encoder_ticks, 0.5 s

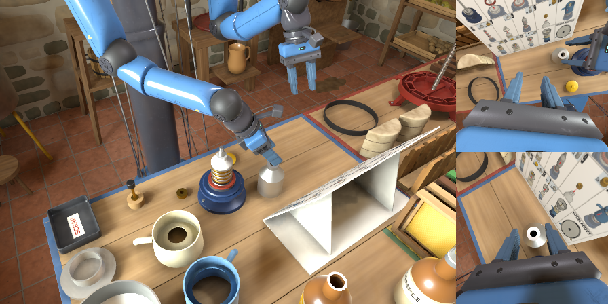R joints -30 14 76 25 -63 134, 505 130 157, 20 56 -81, 94 -34 0, 53. L joints 6 -3 129 0 -106 151, 454 254 302, 34 3 -94, -36 -92 -17, 39. Torso joints 815. Base. Camera 987 -316 776, -61 38 -69, 52 85 1
1704,2204,2913,2334,1334,3572,53,2113,2018,3511,2048,844,3766,39,815,0,0,2048

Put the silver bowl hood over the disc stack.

1703,2206,2897,2345,1354,3562,53,2113,2018,3510,2047,845,3766,39,815,0,0,2048
